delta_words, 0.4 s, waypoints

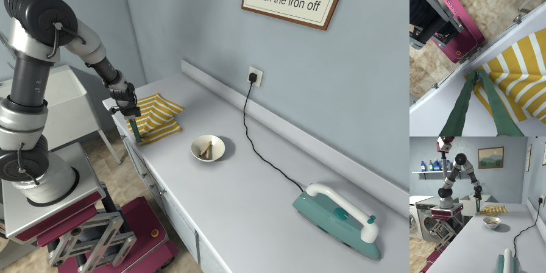R -329 676 657, -1 100 -1, -22 1 97, 2. Camera 707, 0 71 70, 100 0 0

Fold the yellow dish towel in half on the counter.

R right 12 down 3 away 4 tipaway 0 close 2
